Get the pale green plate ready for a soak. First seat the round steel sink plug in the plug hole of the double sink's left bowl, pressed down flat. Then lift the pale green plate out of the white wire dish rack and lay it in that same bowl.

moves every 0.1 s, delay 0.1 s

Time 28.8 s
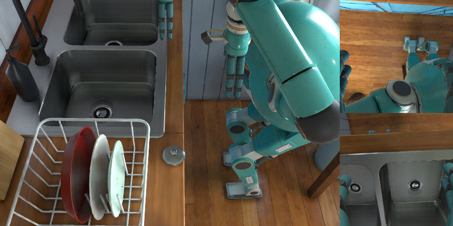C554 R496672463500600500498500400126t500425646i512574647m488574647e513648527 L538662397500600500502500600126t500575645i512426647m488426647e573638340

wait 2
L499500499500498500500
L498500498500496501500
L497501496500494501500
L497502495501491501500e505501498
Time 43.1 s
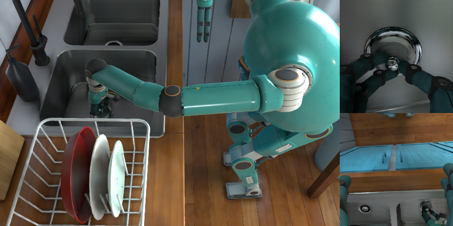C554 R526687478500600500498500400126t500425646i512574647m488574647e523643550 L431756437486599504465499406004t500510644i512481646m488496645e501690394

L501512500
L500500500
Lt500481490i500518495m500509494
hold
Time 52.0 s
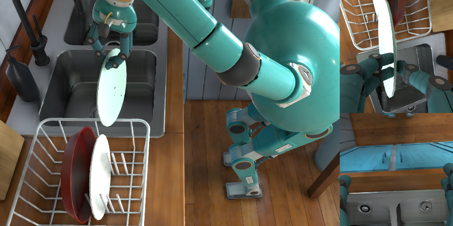C554 R526688478500600500498500400126t500425646i512574647m488574647e523643550 L463636384472595486408478532000t500506644i512491646m488492646e534628369

L493507533493516492500e490493534
L492508533493515492500e490495537
L493508532494515492500e490496538
L493511531494515491500e490500538
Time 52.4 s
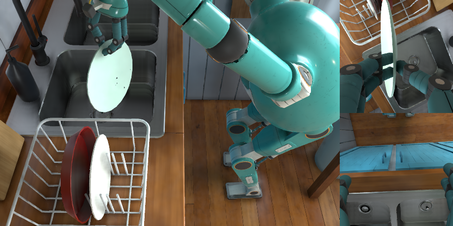C554 R526687478500600500498500400126t500425646i512574647m488574647e523643550 L460640398481596482416493554000t500506644i512491646m488492646e529626384

L494513529493515491500e490503537
L494516528493515492500e490506533
L494519527493515492500e491508529
L495523524493515491500e491510524
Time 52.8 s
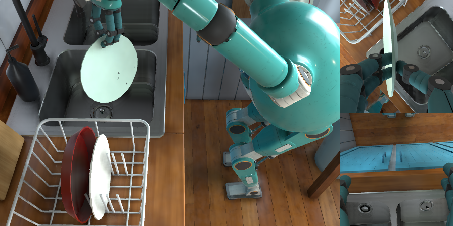C554 R526688478500600500498500400126t500425646i512574647m488574647e523643550 L458646411488596476430509571000t500506644i512491646m488492646e525627400

L495526522493515491500
L496530520493516491500
L496533519494516492500t500480489i500519491
L497538516494515492500
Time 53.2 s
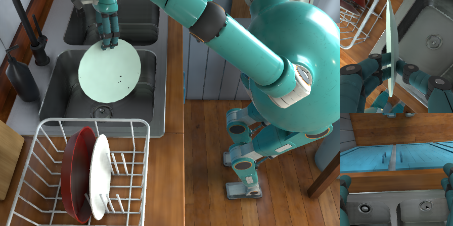C554 R526687478500600500498500400126t500425646i512574647m488574647e523643550 L456658420494595468451526583000t500506644i512491646m488492646e521631408

L498542514493515491500
L498544513493515491500
L498546513494515492500
L498549510494514493500
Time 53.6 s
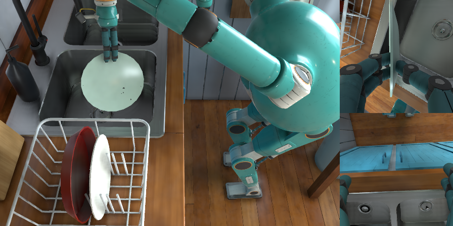C554 R526687478500600500498500400126t500425646i512574647m488574647e523643550 L455676426498591459475539589000t500506644i512491646m488491646e517636409

L499551506494513493500e491514501
L500553501496510494500e491514497
L501552497497508495500e491514493
L501549493498506497500e490514491
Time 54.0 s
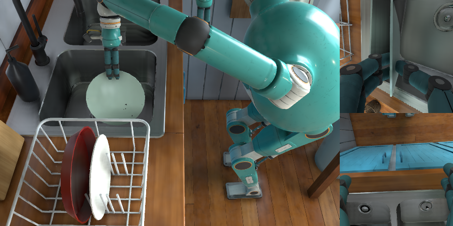C554 R526687478500600500498500400126t500425646i512574647m488574647e523643550 L455699428499588453494547588000t500506644i512491646m488491646e513642408

L501545493498504498500i500520489m500519490e492514493
L501534495499503498500
L501522497499502499500
L501510499
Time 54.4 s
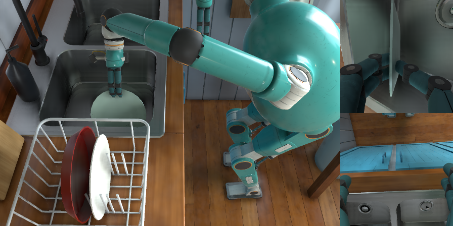C554 R526687478500600500498500400126t500425646i512574647m488574647e523643550 L455716425499587451501549587000t500506644i512491646m488491646e510648405

hold
L500499500
hold
L500501499t500483491i500518491m500517491
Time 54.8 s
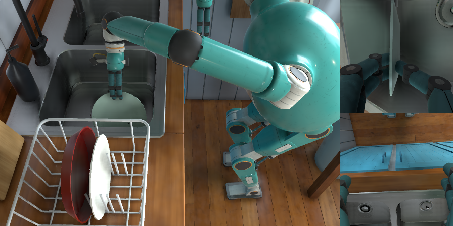C554 R526687478500600500498500400126t500425646i512574647m488574647e523643550 L455718425499587450501550587000t500506644i512491646m488491646e509649405

L502507497t500486493i500516492m500515492
L504515495t500488494i500514493m500514493
L504520496t500489496m500513494
L503522501t500490496i500513494m500512494
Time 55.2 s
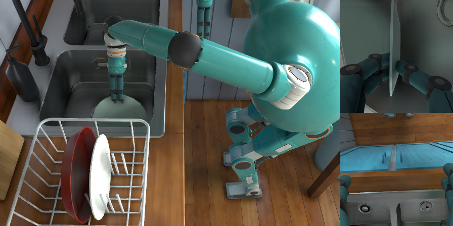C554 R526687477500600500498500400126t500425646i512574647m488574647e523643550 L456722423499587450501550587000t500506644i512491646m488491646e509650403

L502522511t500491496i500512494
L501522520i500511495m500511495
L500524523t500491496m500510495
L500525521i500510495
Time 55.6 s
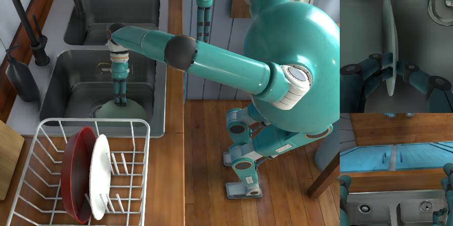C554 R526687478500600500498500400126t500425646i512574647m488574647e523643550 L457732429499587450501550587000t500507645i512491646m488491646e507655407

L501526519500501500500t500491496
L501527517
L500527514i500509496m500508496
L500526511i500508497m500508497e499515514
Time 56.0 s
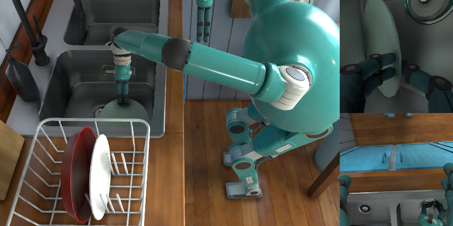C554 R526687477500600500498500400126t500425646i512574647m488574647e523643550 L457743437499587450502550587000t500508646i512492645m488492645e505663414

L500523509m500507497
L500519507i500507497
L501517505
L500514503
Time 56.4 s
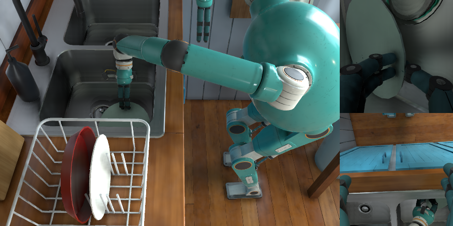C554 R526687478500600500498500400126t500425646i512574647m488574647e523643550 L457753440499586450502550586002t500511647i512492645m488492645e504670420

L500508502
hold
Lt500485493i500507498m500507498
hold
L500500500500500500500
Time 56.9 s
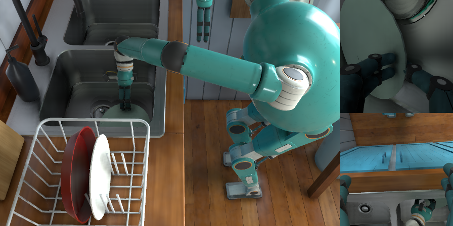C554 R526687478500600500498500400126t500425646i512574647m488574647e523643550 L457755441499586449502551586004t500512647i512491645m488491645e504673422

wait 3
Lt500487494i500506498m500506498
Lt500495498i500502499m500502499
Lt500501500i500499500m500499500
Lt500502500i500498500m500498500
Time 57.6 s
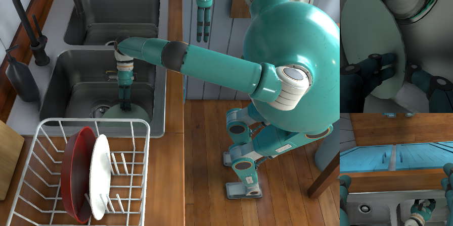C554 R526687478500600500498500400126t500425646i512574647m488574647e523643550 L457755441499585447502553585004t500512647i512491645m488491645e504673422

Lt500503499i500497500m500497500
Lt500504499i500496500m500496500
Lt500509499i500492501m500492501
Lt500508499i500494501m500494501
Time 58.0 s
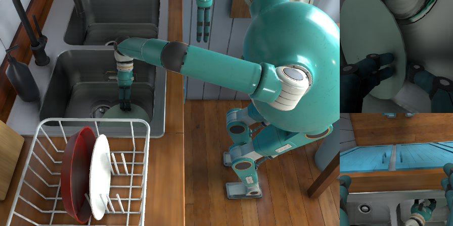C554 R526687477500600500498500400126t500425646i512574647m488574647e523643550 L457755441499586448502552586011t500516647i512488645m488488645e504673422

hold
Lt500502499i500498501m500498501
Lt500500499
L500499506501500500500t500498499
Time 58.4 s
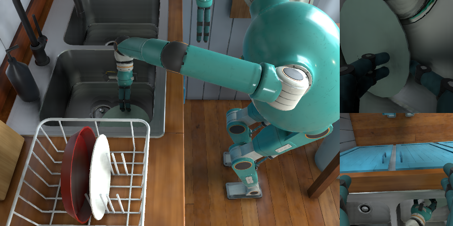C554 R526687478500600500498500400126t500425646i512574647m488574647e523643550 L457755441499586449502551586025t500524646i512482646m488482646e504673422

L501498513i500499500m500499500
L502487513t500497499
L501472509t500497500
L503460506501499500500
